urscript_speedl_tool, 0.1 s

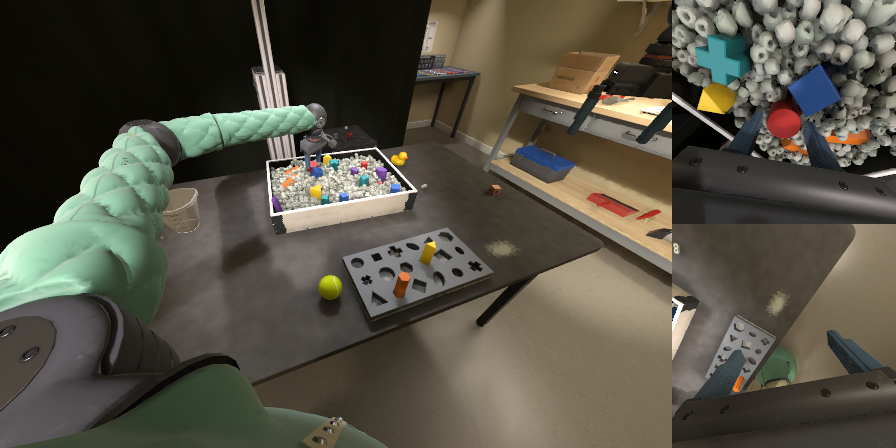R 593 187 494, 0 100 0, 91 0 -41, 110. L -102 469 905, -12 97 21, -64 9 -76, 55. Base. Head 24 42. Camera 587, 0 68 73, 100 0 0

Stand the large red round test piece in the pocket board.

speedl(in_tool([0.000, 0.000, 0.000, 0.00, 0.00, 0.00]), a=5) # right
rq_move(0) # right
speedl(in_tool([-0.004, 0.008, 0.038, 0.00, 0.00, 0.00]), a=5) # left
rq_move(128) # left
set_base([0.000, 0.000, 0.00])
set_head([0.00, 0.00])
